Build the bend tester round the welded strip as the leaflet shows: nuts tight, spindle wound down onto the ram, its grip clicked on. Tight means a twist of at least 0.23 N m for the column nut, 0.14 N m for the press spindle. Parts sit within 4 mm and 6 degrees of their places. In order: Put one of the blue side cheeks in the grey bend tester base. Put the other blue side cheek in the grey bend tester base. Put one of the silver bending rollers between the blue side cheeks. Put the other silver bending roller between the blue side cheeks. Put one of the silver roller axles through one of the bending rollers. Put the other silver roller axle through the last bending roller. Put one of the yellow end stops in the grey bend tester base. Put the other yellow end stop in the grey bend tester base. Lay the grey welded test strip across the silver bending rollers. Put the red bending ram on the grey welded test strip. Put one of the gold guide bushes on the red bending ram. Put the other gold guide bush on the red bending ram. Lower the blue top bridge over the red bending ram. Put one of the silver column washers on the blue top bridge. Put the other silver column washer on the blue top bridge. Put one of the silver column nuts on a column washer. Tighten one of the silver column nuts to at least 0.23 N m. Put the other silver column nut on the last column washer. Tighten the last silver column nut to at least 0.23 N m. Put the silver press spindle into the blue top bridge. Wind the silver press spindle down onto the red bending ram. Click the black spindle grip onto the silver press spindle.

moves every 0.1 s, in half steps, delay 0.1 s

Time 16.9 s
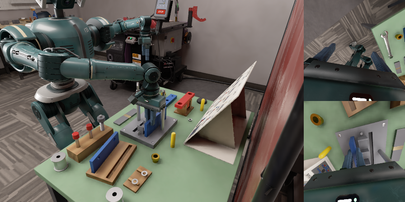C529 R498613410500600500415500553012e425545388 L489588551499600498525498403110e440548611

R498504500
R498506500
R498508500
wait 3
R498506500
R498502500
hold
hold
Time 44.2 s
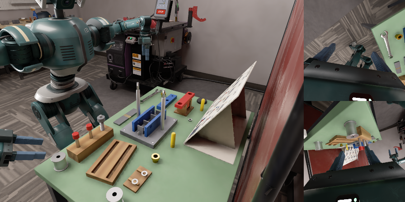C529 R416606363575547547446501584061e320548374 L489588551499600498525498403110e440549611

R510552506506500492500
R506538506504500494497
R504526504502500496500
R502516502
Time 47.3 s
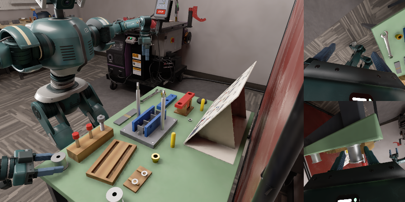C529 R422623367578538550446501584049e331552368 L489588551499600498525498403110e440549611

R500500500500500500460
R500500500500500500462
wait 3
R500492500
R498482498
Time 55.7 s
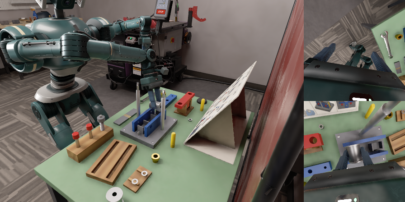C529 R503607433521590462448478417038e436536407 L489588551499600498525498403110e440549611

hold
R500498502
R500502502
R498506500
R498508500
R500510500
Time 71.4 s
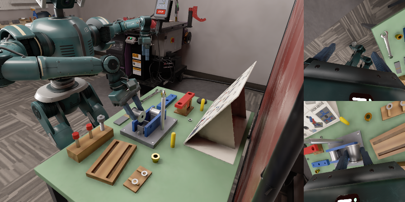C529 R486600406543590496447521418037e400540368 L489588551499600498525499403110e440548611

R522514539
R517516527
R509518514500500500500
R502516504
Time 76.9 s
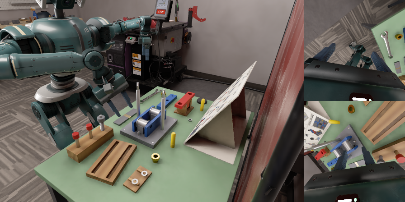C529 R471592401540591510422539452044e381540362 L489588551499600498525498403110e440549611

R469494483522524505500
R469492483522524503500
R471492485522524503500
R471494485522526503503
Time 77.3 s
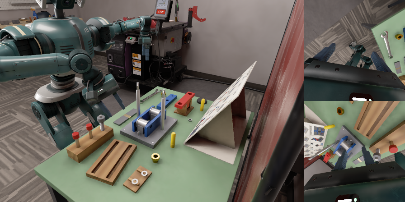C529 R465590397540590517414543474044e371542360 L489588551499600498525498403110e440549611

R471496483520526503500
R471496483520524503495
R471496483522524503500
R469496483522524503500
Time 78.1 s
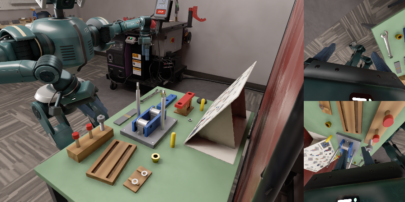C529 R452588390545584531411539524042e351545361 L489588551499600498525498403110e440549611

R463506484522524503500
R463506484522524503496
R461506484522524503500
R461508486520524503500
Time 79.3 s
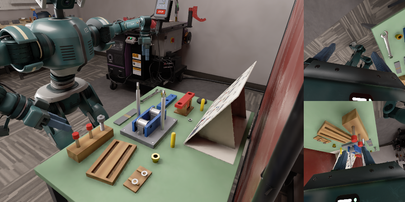C529 R428593378560570540440506580044e320547374 L489588551499600498525498403110e440549611

R502530504510510502500
R519534511
R521530513
R514522509
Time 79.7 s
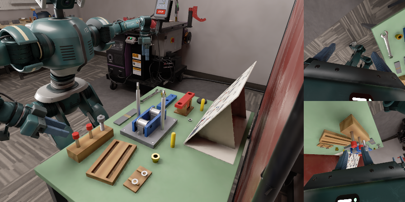C529 R429598378562568540445500584039e321547373 L489588551499600498525498403110e440549611

R508514506498500500503
R504506504
R502502502
R500502500500500500496
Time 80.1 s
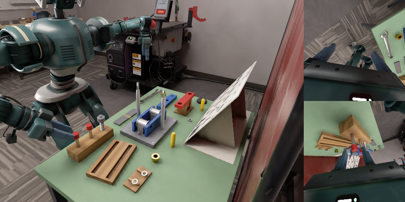C529 R431602380562568540445501584042e324548372 L489588551499600498525498403110e440549611

R500500500
hold
hold
R500500500
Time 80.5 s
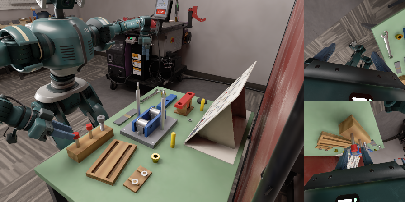C529 R431602380562568540445501584038e324548372 L489588551499600498525498403110e440549611

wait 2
R502502502500500500503
R504504504
R508508506500500500495
R510512506500500500493
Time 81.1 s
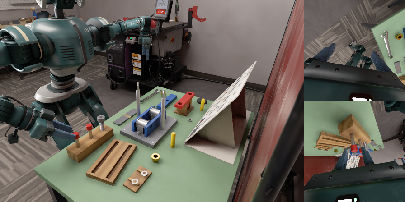C529 R432603381562568540445501584040e325548371 L489588551499600498525498403110e440549611

R510512506
R510510506
R508508506
R504506502
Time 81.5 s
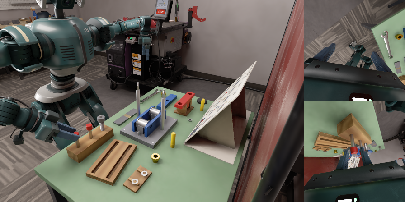C529 R434605382562568540445501584034e327549370 L489588551499600498525498403110e440549611

R502502502
R502500502
hold
hold
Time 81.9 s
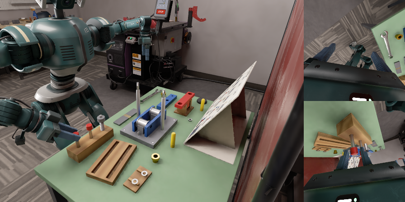C529 R435605382562568540445501584034e327549370 L489588551499600498525498403110e440549611

hold
R500500500500500500466
hold
hold
hold
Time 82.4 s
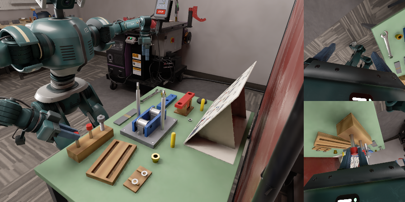C529 R435605382562568540445501584021e327549370 L489588551499600498525498403110e440549611

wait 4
R500494500
R500486500
R500474500
R500468500
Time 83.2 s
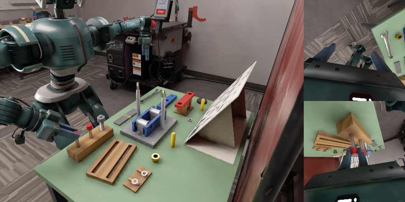C529 R435603382561568540445501584021e327548370 L489588551499600498525498403110e440549611

R500460500
R500456498
R500454500
R500454500
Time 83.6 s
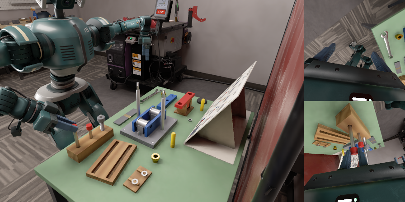C529 R435594382561568539445501584021e325548371 L489588551499600498525498403110e440549611

R500452500
R500454500
R500462498
R500470500
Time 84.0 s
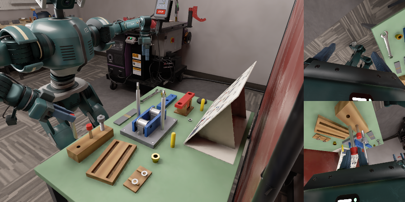C529 R435584382562568539445501584021e325547371 L489588551499600498525498403110e440549611

R500476500
R500484500
R500490500
hold
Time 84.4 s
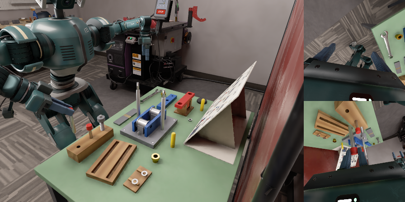C529 R435580382562568540445501584021e325547371 L489588551499600498525498403110e440549611

R502498500
hold
R500498500
hold
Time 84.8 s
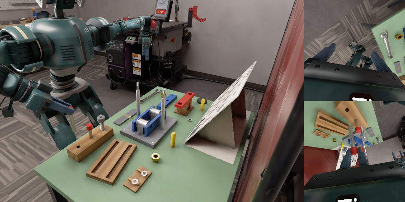C529 R435579382562568540445501584021e325547371 L489588551499600498525498403110e440549611

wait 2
R502500506498498500500
R505500512492494498500
R509498518488490499500
R511498524484486501500
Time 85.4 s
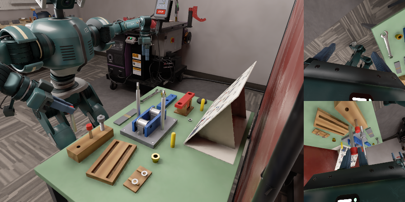C529 R435579384561569539443505582021e326547370 L489588551499600498525498403110e440549611

R513498527480484501500
R513498531478482499500
R514498533478480499500
R515498531478480501500
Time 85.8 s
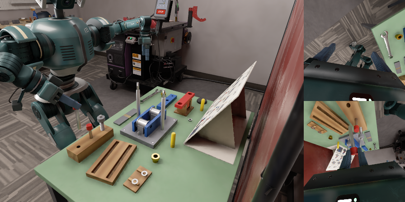C529 R438579391556575535433516572021e332547367 L489588551499600498525498403110e440549611

R515496531476480501500
R515496531476480499500
R515498531478482499500
R515498531478482499500
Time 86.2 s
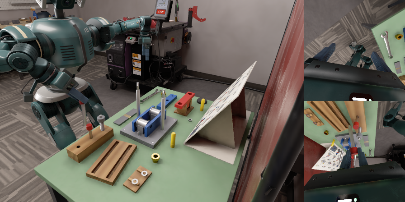C529 R442579398551581529423528557021e341546364 L489588551499600498525498403110e440549611

R515496529476480501500
R515496531476480501500
R515498531478480499500
R513498531478480499500
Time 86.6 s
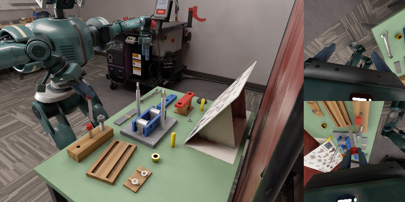C529 R445579405547586521415536539021e351545361 L489588551499600498525499403110e440549611

R514502533478480499500e554484496
R516506535478482499500
R514508537478482501500
R514510537476480501500
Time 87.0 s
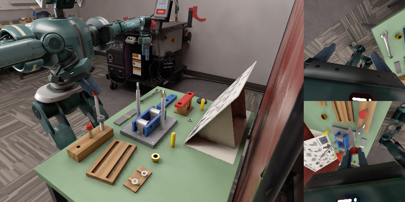C529 R448580413544589513411542519021e364542360 L489588551499600498525498403110e440549611

R516512539476480499500
R516514543478480499500
R516516543478480501500
R516518541476480501500
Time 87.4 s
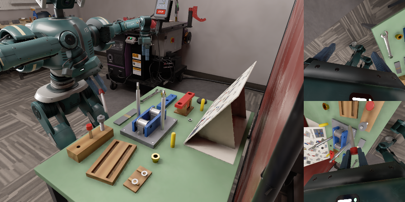C529 R451583422543590503410543497021e380540362 L489588551499600498525499403110e440549611

R514518541476482499500e575482523
R514516543478482499500
R516516543478480499500
R516518543478480501500
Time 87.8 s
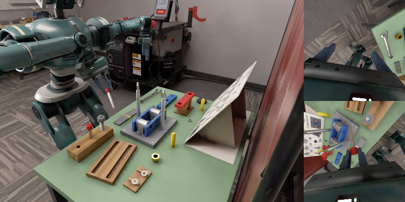C529 R454587432543590493412541476021e397536367 L489588551499600498525499403110e440549611

R516518543478480501500
R516518541476480499500
R518520537476480499500
R518522533478482499500
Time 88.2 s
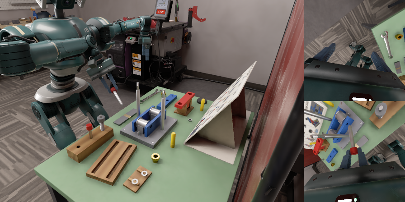C529 R458592441545588484417534456021e413535377 L489588551499600498525499403110e440549611

R517524531478482499500
R517526529476480499500
R517526529476480501500
R517526527478480501500
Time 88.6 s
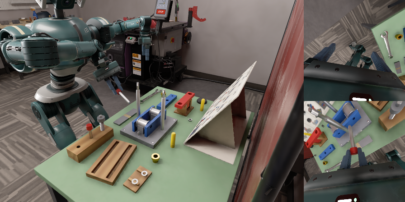C529 R461598448548584475425525439021e424535388 L489588551499600498525499403110e440549611

R517526527478480499500
R517528527478480499500
R519530527478482501500
R519532521478482501500
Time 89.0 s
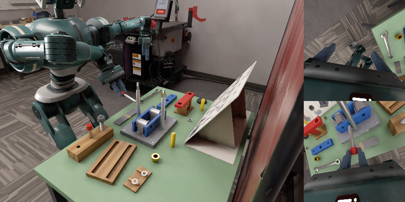C529 R465605453552579468435513425021e432535400 L489588551499600498525499403110e440549611

R520540509480482499500
R524548497484486499500
R524542491488490501500
R522530489492492500500
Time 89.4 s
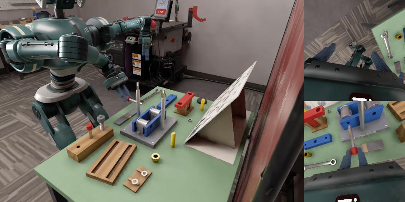C529 R470613455556575464444502417021e435538405 L489588551499600498525498403110e440549611

R520518489
R516510489
R510504492
R504502496
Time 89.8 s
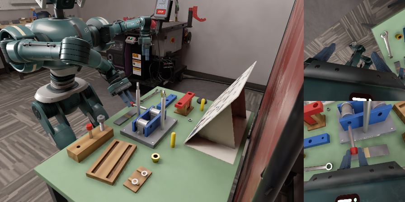C529 R474618452557574464447499415021e435540405 L489588551499600498525498403110e440549611

R502500498
hold
hold
R502498500
R504498498
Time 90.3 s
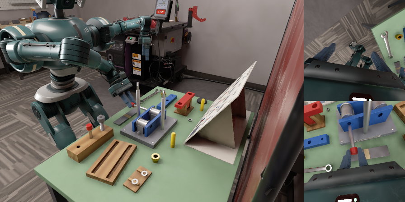C529 R475619451557574464447499415021e435540405 L489588551499600498525498403110e440549611

R504500498498500498500
R504500498
R506500498
R508498496
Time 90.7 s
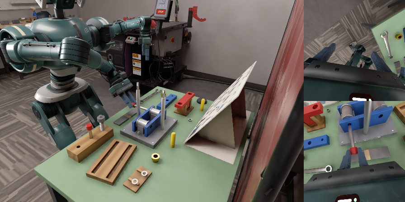C529 R476619451557573463447499415021e435540405 L489588551499600498525498403110e440549611

R506498496
R506500496
R508500496
R508500496
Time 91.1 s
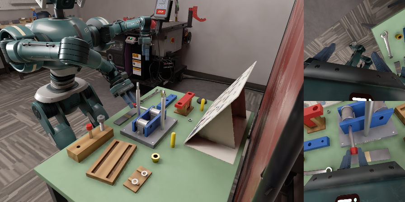C529 R477619450557573463447499415021e435540404 L489588551499600498525498403110e440549611

R506498496
R504498496
R504500498
hold
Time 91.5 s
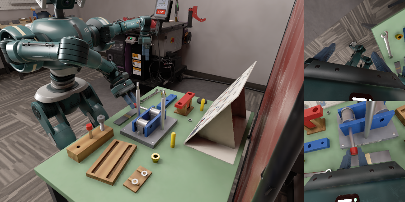C529 R479618449557573463447499415021e435539404 L489588551499600498525498403110e440549611

hold
R500498500
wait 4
R502500498
R504500498
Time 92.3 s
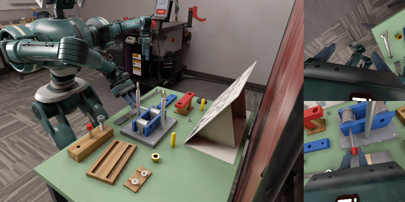C529 R479618449557573463447499415021e435539404 L489588551499600498525498403110e440549611

R504498498
R506498498
R506500496
R506500498
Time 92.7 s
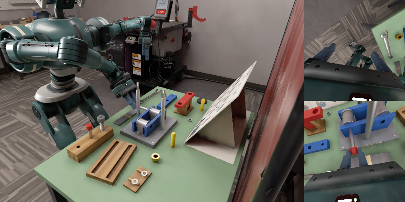C529 R480618448557573463447499415021e435539403 L489588551499600498525498403110e440549611

R504498498
R504498498
hold
hold
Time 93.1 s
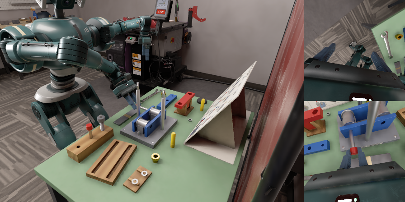C529 R481619448557573463447499415021e435539403 L489588551499600498525498403110e440549611

hold
R504498498
R506498496
R510498494
R512498491
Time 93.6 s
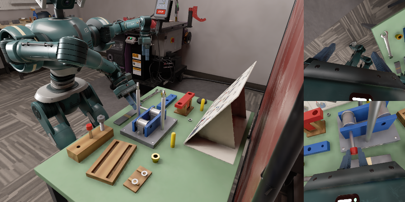C529 R482618447557573463447499415021e434539403 L489588551499600498525498403110e440549611

R514498491
R516498489
R518498489
R518498489
